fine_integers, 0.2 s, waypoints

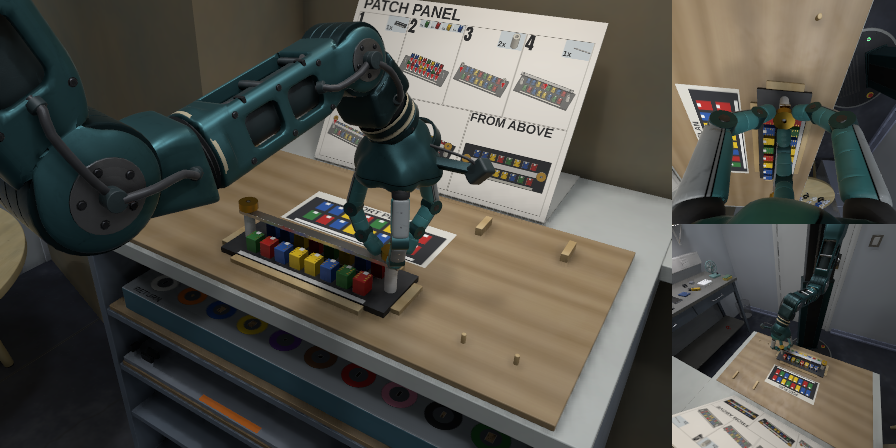R 427 -292 77, 0 0 -100, -61 80 0, 23, tips 0 -20 152, 17 10 151, -17 10 152. Base. Camera -178 -289 464, 86 9 -51, 10 -99 0
42690,-29189,7654,10051,-29742,22,2336,0,-2018,15179,1712,989,15092,-1731,999,15154,0,0,0

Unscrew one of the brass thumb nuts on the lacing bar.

42718,-29098,7916,-2697,-31240,-41,3293,0,-2552,15200,2172,1302,15172,-2220,1272,15204,-2,0,-5
